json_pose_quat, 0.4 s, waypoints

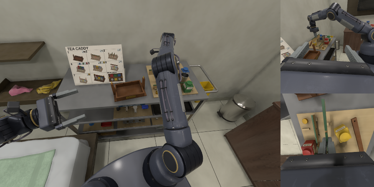R 595 -444 159, 0 0 -100, 96 -26 0, 5. L 364 95 329, 11 -99 -7, -98 -9 -20, 110. Base. Camera 43 -31 691, 58 -25 -77, -39 -92 0
{"right": {"position": [0.595, -0.444, 0.159], "rotation": [0.002, 0.795, 0.607, -0.001], "gripper": 0.005}, "left": {"position": [0.364, 0.095, 0.329], "rotation": [0.402, 0.492, -0.541, 0.551], "gripper": 0.110}, "base": [0.000, 0.000, 0.000]}

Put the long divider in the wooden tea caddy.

{"right": {"position": [0.605, -0.291, 0.223], "rotation": [0.002, 0.778, 0.628, -0.003], "gripper": 0.000}, "left": {"position": [0.364, 0.096, 0.329], "rotation": [0.401, 0.492, -0.541, 0.552]}}
